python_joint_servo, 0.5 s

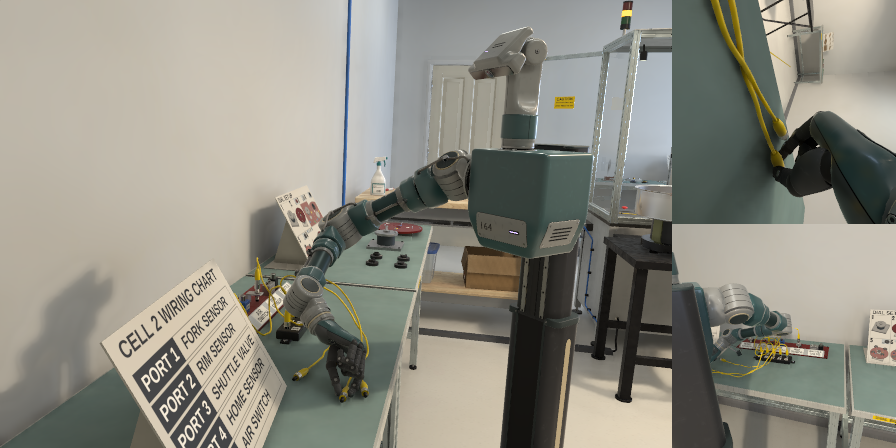R joints 46 49 -74 94 120 -50 -137, 458 -38 14, 42 55 -73, -74 66 7, 0, tips 13 37 124, 16 59 125, 6 44 68, -10 40 60, -21 40 54. Torso joints 737. Base. Camera 1014 788 535, -53 -83 -18, -85 53 3
arm.servo_j([0.796, 0.854, -1.284, 1.649, 2.096, -0.878, -2.395])
arm.gripper.move(0.000)
arm.move_thumb(0.013, 0.037, 0.124)
arm.move_index(0.016, 0.059, 0.125)
arm.move_middle(0.006, 0.044, 0.068)
arm.move_ring(-0.010, 0.040, 0.060)
arm.move_little(-0.021, 0.040, 0.054)
torso.move(0.737)
base.move(0.000, 0.000, 0.000)

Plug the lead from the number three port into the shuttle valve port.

arm.servo_j([0.805, 0.866, -1.279, 1.669, 2.093, -0.881, -2.377])
arm.move_thumb(0.020, 0.072, 0.105)
arm.move_index(0.023, 0.023, 0.105)
arm.move_middle(0.006, 0.045, 0.063)
arm.move_ring(-0.011, 0.042, 0.056)
arm.move_little(-0.021, 0.042, 0.051)
